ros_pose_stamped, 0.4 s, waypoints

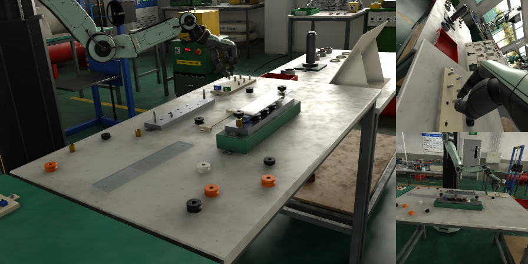R 405 619 59, 35 -2 -94, 34 93 11, 0, tips 19 44 148, 22 67 150, 8 53 77, -13 50 69. Base. Camera 1359 -638 435, -63 69 -37, 75 65 -6
pose: {position: {x: 0.4049, y: 0.6190, z: 0.0595}, orientation: {x: 0.179, y: 0.967, z: 0.024, w: 0.179}}
gripper: {position: 0.0000}
thumb: {thumb_x: 0.0191, thumb_y: 0.0440, thumb_z: 0.1479}
index: {index_x: 0.0219, index_y: 0.0667, index_z: 0.1495}
middle: {middle_x: 0.0080, middle_y: 0.0530, middle_z: 0.0773}
ring: {ring_x: -0.0134, ring_y: 0.0501, ring_z: 0.0691}
base: {forward: 0.0000, left: 0.0000, turn_left: 0.000}

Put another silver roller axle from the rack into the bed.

pose: {position: {x: 0.4048, y: 0.6177, z: 0.0716}, orientation: {x: 0.179, y: 0.967, z: 0.023, w: 0.179}}
gripper: {position: 0.0002}
thumb: {thumb_x: 0.0202, thumb_y: 0.0494, thumb_z: 0.1463}
index: {index_x: 0.0224, index_y: 0.0614, index_z: 0.1477}
middle: {middle_x: 0.0080, middle_y: 0.0538, middle_z: 0.0769}
ring: {ring_x: -0.0134, ring_y: 0.0509, ring_z: 0.0686}
base: {forward: -0.0001, left: 0.0000, turn_left: 0.000}
